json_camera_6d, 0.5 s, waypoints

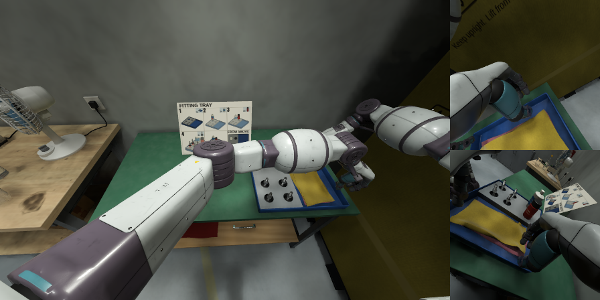R 515 5 793, -1 69 72, -100 2 -3, 30, tips 21 33 153, 34 83 155, 9 83 155. L 522 158 650, 0 70 72, -100 3 -2, 30, tips 21 -33 153, 33 -83 155, 9 -84 155. Base. Head -3 46. Camera 680, 0 -70 -72
{"right": {"position": [0.515, 0.005, 0.793], "rotation": [0.033, 0.724, -0.689, -0.999, 0.020, -0.026], "gripper": 0.030, "thumb": [0.021, 0.033, 0.153], "index": [0.034, 0.083, 0.155], "middle": [0.009, 0.083, 0.155]}, "left": {"position": [0.522, 0.158, 0.650], "rotation": [0.036, 0.716, -0.697, -0.999, 0.027, -0.024], "gripper": 0.030, "thumb": [0.021, -0.033, 0.153], "index": [0.033, -0.083, 0.155], "middle": [0.009, -0.084, 0.155]}, "base": [0.000, 0.000, 0.000], "head": [-0.048, 0.800]}

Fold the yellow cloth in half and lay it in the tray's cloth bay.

{"right": {"position": [0.516, -0.048, 0.737], "rotation": [0.036, 0.721, -0.692, -0.999, 0.023, -0.028], "gripper": 0.030, "thumb": [0.021, 0.033, 0.153], "index": [0.034, 0.083, 0.155], "middle": [0.009, 0.084, 0.155]}, "left": {"position": [0.523, 0.104, 0.594], "rotation": [0.044, 0.716, -0.696, -0.999, 0.033, -0.030], "gripper": 0.031, "thumb": [0.021, -0.032, 0.153], "index": [0.034, -0.083, 0.155], "middle": [0.009, -0.084, 0.154]}, "base": [0.000, 0.000, 0.000], "head": [-0.049, 0.800]}
